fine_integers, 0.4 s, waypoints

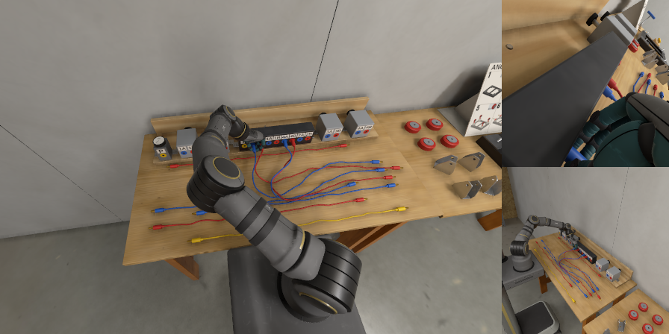R 548 52 906, 5 0 -100, 2 -100 0, 8, tips 11 26 104, 20 47 105, 4 47 105. Base. Head -9 55. Camera 10 149 1553, 57 -9 -82, -15 -99 0
54752,5192,90602,-31375,-360,-800,806,1128,2642,10447,1966,4700,10535,379,4717,10535,0,0,0,-1507,9583

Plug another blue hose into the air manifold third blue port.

54635,5197,90591,-31363,-396,-880,0,1228,3140,10298,1917,4451,10388,429,4515,10435,82,44,1,-1497,9581
